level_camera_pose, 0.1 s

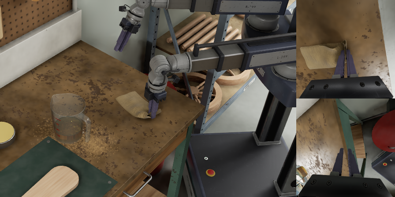R -9 1251 1764, -35 90 -24, 75 43 50, 14. L 136 1273 1381, -2 100 4, 58 4 -81, 6. Camera 1287, 6 65 75, 100 -9 0
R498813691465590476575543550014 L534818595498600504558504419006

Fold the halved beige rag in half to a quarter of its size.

L534819594500600502559502419004
